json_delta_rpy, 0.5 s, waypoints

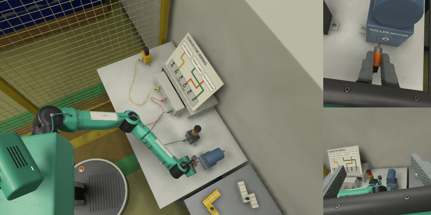R 465 -246 660, 81 57 -15, 56 -82 -11, 110. L 763 29 98, 62 19 -76, 30 -95 1, 13. Base. Camera 468 -140 1460, 10 38 -92, 99 -16 5

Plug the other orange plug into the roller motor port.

{"right": {"position": {"x": 0.6, "y": -0.9, "z": -0.4}}, "left": {"position": {"x": 26.1, "y": -10.2, "z": -42.6}, "rotation": {"roll": 0.0, "pitch": -0.1, "yaw": -0.1}, "grip": 0.00}}
